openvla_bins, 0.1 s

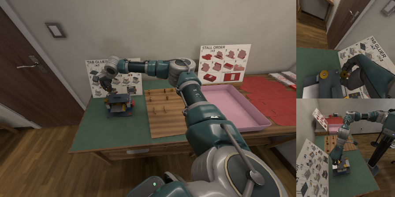R -267 -62 661, 0 69 73, -83 -41 38, 21, tips 15 28 124, 24 63 126, 6 64 126, -10 42 59, -22 40 53. Base. Head -30 47. Camera 619, 0 -68 -73

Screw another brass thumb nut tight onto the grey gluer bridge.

125 131 133 127 130 128 15 128 126 128 128 128 128 128 128 128 128 128 128 129 128 129 128 128 128 128 128
